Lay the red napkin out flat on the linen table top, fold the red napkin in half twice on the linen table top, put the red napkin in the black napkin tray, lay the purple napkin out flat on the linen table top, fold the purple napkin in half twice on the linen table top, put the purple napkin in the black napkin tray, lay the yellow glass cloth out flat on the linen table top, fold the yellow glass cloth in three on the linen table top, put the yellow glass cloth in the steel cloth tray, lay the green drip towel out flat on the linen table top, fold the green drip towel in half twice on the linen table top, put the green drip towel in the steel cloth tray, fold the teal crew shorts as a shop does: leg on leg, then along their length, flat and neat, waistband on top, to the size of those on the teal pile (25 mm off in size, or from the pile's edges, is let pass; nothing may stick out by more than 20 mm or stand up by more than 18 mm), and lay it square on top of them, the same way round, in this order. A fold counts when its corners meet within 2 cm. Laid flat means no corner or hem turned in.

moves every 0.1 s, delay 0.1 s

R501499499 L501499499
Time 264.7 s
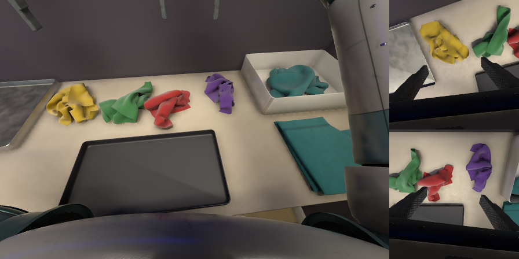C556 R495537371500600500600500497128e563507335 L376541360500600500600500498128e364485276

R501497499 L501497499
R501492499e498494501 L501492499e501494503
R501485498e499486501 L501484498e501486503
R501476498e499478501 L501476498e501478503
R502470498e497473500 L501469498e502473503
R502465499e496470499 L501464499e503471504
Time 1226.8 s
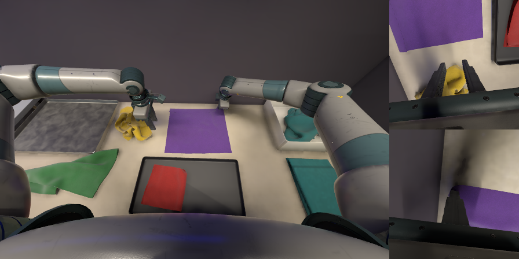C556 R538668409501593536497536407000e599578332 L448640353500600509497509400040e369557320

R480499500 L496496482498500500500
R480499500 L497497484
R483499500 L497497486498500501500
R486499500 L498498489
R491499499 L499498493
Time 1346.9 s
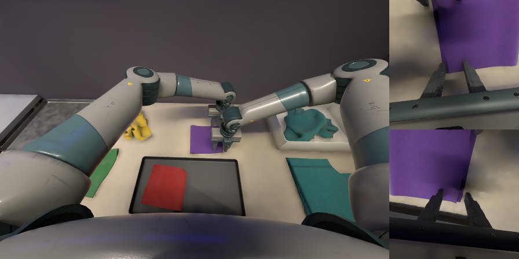C556 R531670335495600500600505501052e608561332 L530670370497600500400497498046e457574343

L503503499500500501505e510500498
L503504499
hold
L501504499
hold
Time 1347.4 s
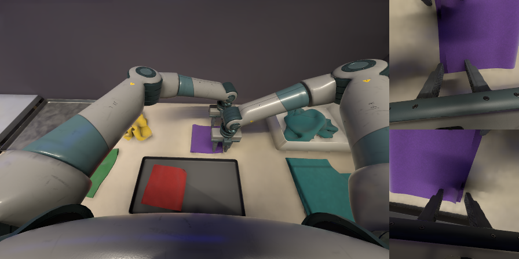C556 R531670335495600500600505501052e608561332 L532670370497600500400497498051e458573343

hold
R499502499500500500494 L499504499500500501493
R498502499500500500489 L498503499500500501490
R496502499 L496503499
R496503498500500499492 L494503499500500502492
R495502498 L493503499
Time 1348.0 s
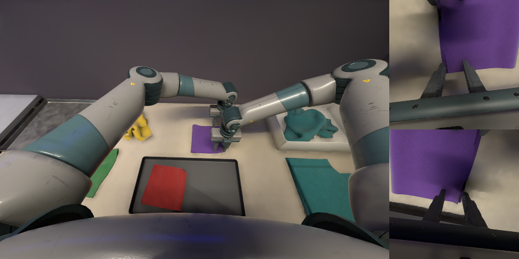C556 R531670335495600500600505502041e608561332 L532670370497600500400497498041e458573343

R496502498500500499495 L493503499500500501495
R495503498 L493503500
R496503498500500500495 L493503500500500501494
R495503499 L492503500
R496503499500500499494 L492502499500500501494
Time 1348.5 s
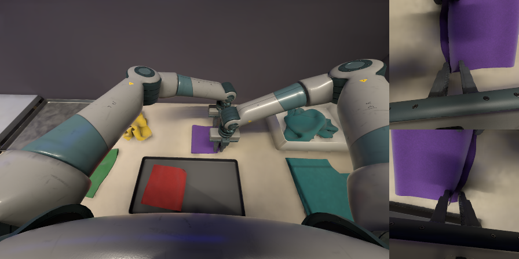C556 R529670335495600500600505502023e606562332 L530670370497600500400497498023e457573343

R495503499 L493502499
R495503499500500499495 L493502499500500501493
R495503498 L494502499
R495503498500500500493 L493502499500500500496
R495503498500500500493 L493502499
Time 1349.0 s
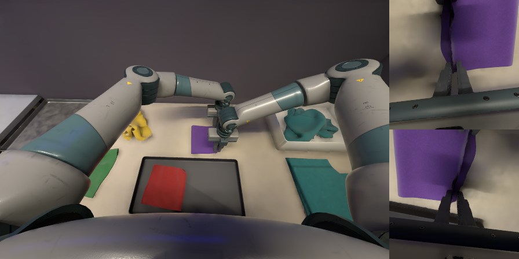C556 R528670335495600500600505502015e605562333 L529670370496600500400496498012e456573343

R495503498500500500494 L493502500
R494503498500500499494 L493502500500500501495
R494502498499500499495 L493502500
R495502498499500500495
L495502499501500500500
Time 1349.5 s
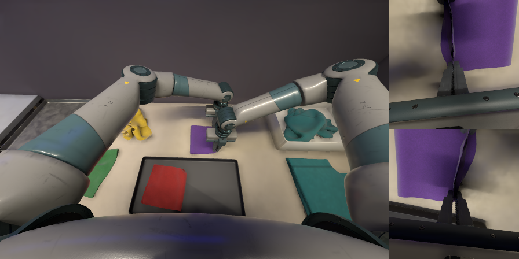C556 R526670335496600501600504502008e603562334 L527670370496600500400496498003e454573344

R498502498500500500500
hold
hold
L498502500
hold
